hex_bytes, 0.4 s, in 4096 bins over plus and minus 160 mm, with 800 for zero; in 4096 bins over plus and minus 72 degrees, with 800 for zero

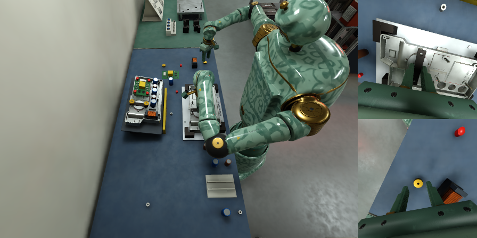R 185 772 1026, 0 100 -1, -70 0 -72, 42. L 99 718 532, -1 100 0, -1 0 100, 17. Base. Camera 819, -1 84 55, 100 1 0

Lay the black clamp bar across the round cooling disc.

8008008008008008009E8800800849800800800EE0800800800
